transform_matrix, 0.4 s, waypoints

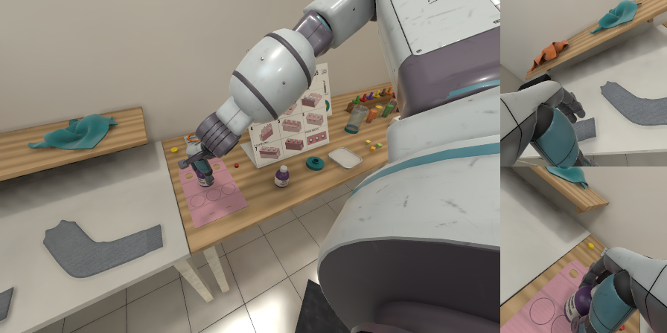R 606 -283 106, 1 0 -100, 98 -19 1, 45, tips 21 24 153, 30 90 155, 5 90 154. L 598 253 196, 0 0 -100, -100 0 0, 84, tips 21 -6 154, 30 -110 154, 6 -110 154. Base. Head -49 45. Camera 201 -62 572, 47 -54 -70, -76 -65 0
right matrix: 0.190 0.982 0.005 0.606 0.982 -0.190 -0.003 -0.283 -0.002 0.006 -1.000 0.106; gripper: 0.045; thumb: 0.021 0.024 0.153; index: 0.030 0.090 0.155; middle: 0.005 0.090 0.154
left matrix: -0.002 -1.000 0.001 0.598 -1.000 0.002 0.003 0.253 -0.003 -0.001 -1.000 0.196; gripper: 0.084; thumb: 0.021 -0.006 0.154; index: 0.030 -0.110 0.154; middle: 0.006 -0.110 0.154
base: 0.000 0.000 0.000
head: -0.859 0.778

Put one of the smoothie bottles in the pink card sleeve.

right matrix: 0.176 0.984 0.002 0.613 0.984 -0.176 0.001 -0.233 0.002 0.002 -1.000 0.086; gripper: 0.030; thumb: 0.022 0.041 0.150; index: 0.030 0.078 0.152; middle: 0.006 0.084 0.153
left matrix: -0.002 -1.000 0.002 0.599 -1.000 0.002 0.002 0.253 -0.002 -0.002 -1.000 0.196; gripper: 0.085; thumb: 0.022 -0.005 0.154; index: 0.030 -0.110 0.155; middle: 0.006 -0.111 0.154
